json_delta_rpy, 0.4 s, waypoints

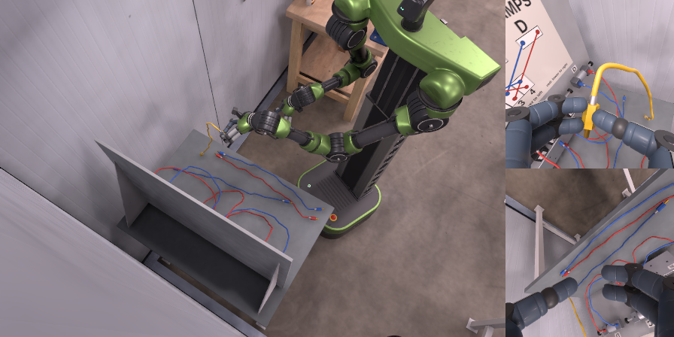R 358 -256 1063, 57 13 -81, 15 95 26, 24, tips 0 -21 130, 12 20 130, -12 20 131. L 670 -206 1352, 79 -33 -51, -55 -75 -36, 6, tips 0 11 128, 12 -11 131, -12 -13 129. Base. Camera 951 532 2692, -20 -37 -91, -84 54 -3

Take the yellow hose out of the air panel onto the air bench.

{"right": {"position": {"x": -0.1, "y": 0.3, "z": 0.1}, "thumb": {"thumb_x": 0.0, "thumb_y": -0.5, "thumb_z": 0.0}, "index": {"index_x": 0.0, "index_y": 0.3, "index_z": -0.1}, "middle": {"middle_x": 0.0, "middle_y": -0.2, "middle_z": 0.0}}, "left": {"position": {"x": -66.2, "y": 145.9, "z": -88.3}, "rotation": {"roll": 6.3, "pitch": 5.0, "yaw": 2.5}, "grip": 0.00, "thumb": {"thumb_x": 0.0, "thumb_y": -16.0, "thumb_z": -8.0}, "index": {"index_x": 0.0, "index_y": 20.0, "index_z": -17.0}, "middle": {"middle_x": 0.0, "middle_y": 19.0, "middle_z": -16.0}}, "base": {"forward": 0.0, "left": -0.1, "turn_left": 0.0}}
